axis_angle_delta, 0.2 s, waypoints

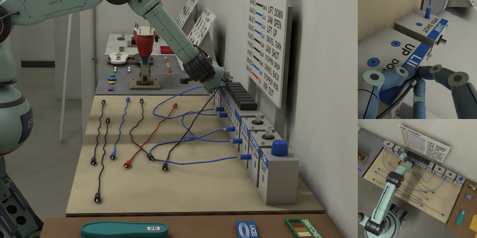R 673 273 898, 36 86 -36, 30 26 92, 10, tips 0 -13 146, 9 7 145, -11 10 146. Base. Camera 401 -1763 1344, 7 96 -28, 100 -6 2

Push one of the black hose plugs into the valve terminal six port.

position: -0.1 0.1 -0.3; rotation: -0.71 0.70 -0.06 0.4; gripper: 0.0; thumb: 0.0 -0.1 0.0; index: -0.2 -0.2 -0.1; middle: 0.5 -0.5 -0.2
base: 0.0 0.0 0.0
